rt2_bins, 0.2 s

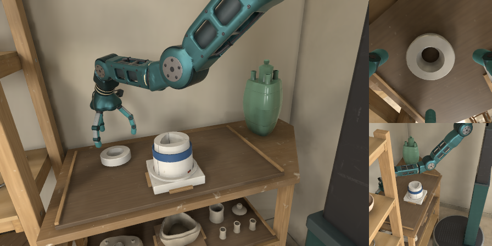R 559 327 121, 0 0 -100, -91 -41 0, 130, tips 0 -73 152, 63 37 152, -63 37 152. Base. Camera -229 316 449, 88 -28 -38, -33 -94 -5

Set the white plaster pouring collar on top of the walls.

0 128 128 113 128 128 128 31 128 128 128 128 128 128 128 128 128 128 128 128
